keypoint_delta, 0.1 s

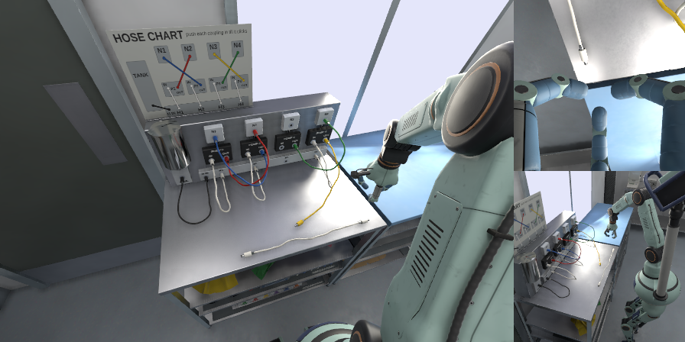R 402 537 433, 10 99 6, 40 -10 91, 28, tips 0 -22 132, 19 11 132, -19 11 133. Base. Head -15 45. Camera 696, 0 71 71, 100 0 0

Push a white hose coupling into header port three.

R508549483489500497511500494t500500500i500500500m500500500 B500500500 E499500
